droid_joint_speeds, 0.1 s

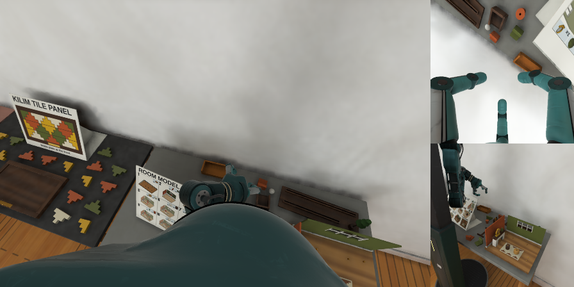R joints -34 -13 145 -67 -114 -83, 355 -3 304, 57 -13 -81, 4 99 -14, 62, tips 0 -40 146, 34 20 146, -34 20 146. Torso joints 839. Base. Camera 99 17 922, 54 13 -83, 24 -97 0

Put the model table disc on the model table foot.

[-0.96, 0.11, 0.00, -0.43, -0.08, -0.73, 0.58, 0.000, 0.000, 0.000, 0.000, 0.000, 0.000, 0.000, 0.000, 0.000, 0.000, 0.000, 0.000, 0.00]
